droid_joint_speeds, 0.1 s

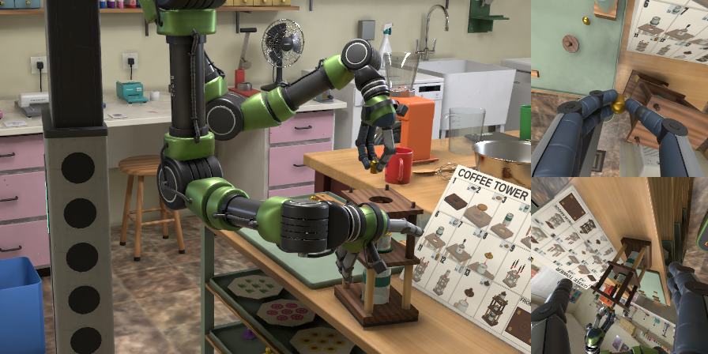R joints 71 -6 104 82 -88 133, 379 -442 226, 57 54 -62, -81 22 -55, 126, tips 0 -75 146, 12 74 147, -12 74 147. L joints -29 23 99 28 -92 142, 528 -88 288, 0 0 -100, 24 -97 0, 10, tips 0 15 145, 12 -11 146, -12 -13 146. Torso joints 710. Base. Camera -198 -1606 725, 28 92 -27, 96 -29 2

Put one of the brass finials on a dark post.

[0.00, 0.00, 0.00, 0.00, 0.00, 0.00, 0.00, 0.000, 0.000, 0.000, 0.000, 0.000, 0.000, 0.000, 0.000, 0.000, -0.34, 0.36, -0.44, -0.15, 0.15, 0.15, 1.00, 0.000, 0.000, 0.000, 0.000, 0.000, 0.000, 0.000, 0.000, 0.000, 0.000, 0.000, 0.000, 0.00]
